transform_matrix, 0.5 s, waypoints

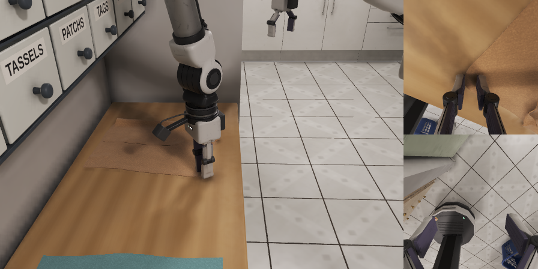R 679 -248 1000, 0 0 -100, 0 -100 0, 96. L 399 371 867, 0 -2 -100, 97 -25 0, 18. Camera -99 808 1326, 66 -57 -49, -67 -75 -2
right matrix: 1.000 0.000 -0.001 0.679 0.000 -1.000 -0.001 -0.248 -0.001 0.001 -1.000 1.000; gripper: 0.096
left matrix: 0.250 0.968 -0.003 0.399 0.968 -0.250 -0.021 0.371 -0.022 0.002 -1.000 0.867; gripper: 0.018

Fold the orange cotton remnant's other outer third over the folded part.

right matrix: 1.000 0.000 -0.002 0.679 0.000 -1.000 0.000 -0.248 -0.002 0.000 -1.000 0.999
left matrix: 0.250 0.968 -0.006 0.412 0.968 -0.250 -0.020 0.369 -0.021 0.000 -1.000 0.866; gripper: 0.001
